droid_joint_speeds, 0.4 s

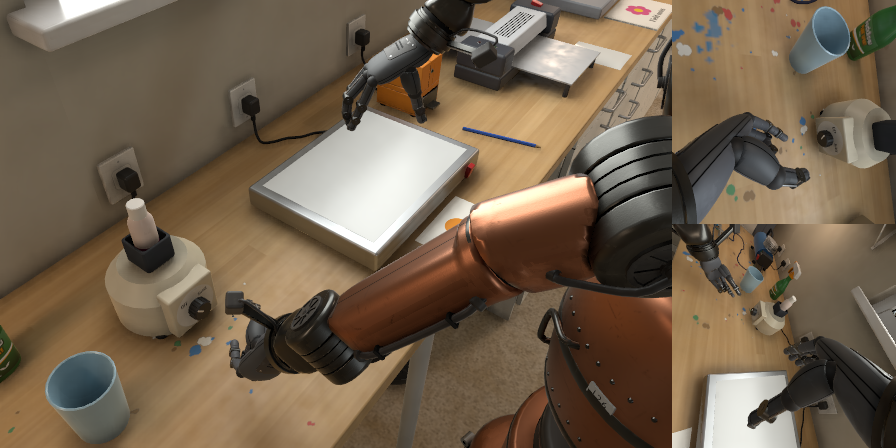R joints -53 9 -70 130 9 6 -28, 425 -268 257, 0 0 -100, 100 0 0, 81, tips 13 -10 103, 18 89 104, 3 89 105, -11 90 102. L joints -14 69 -11 75 69 18 32, 645 -68 90, 25 -92 -31, -40 -39 83, 30, tips 13 -10 105, 13 -69 105, 5 -37 63, -8 -34 56. Torso joints 205. Camera 586 385 682, -10 -72 -68, -99 14 0

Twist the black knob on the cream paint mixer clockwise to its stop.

[-0.03, 0.00, -0.03, 0.00, -0.01, 0.00, 0.01, 0.00, 0.000, 0.000, 0.000, 0.000, 0.000, 0.000, 0.000, 0.000, 0.000, 0.000, 0.000, 0.000, 0.12, 0.41, 0.24, -0.44, 0.44, -0.07, 0.13, 0.63, 0.000, 0.000, 0.000, 0.000, 0.000, 0.000, 0.000, 0.000, 0.000, 0.000, 0.000, 0.000, -0.001]
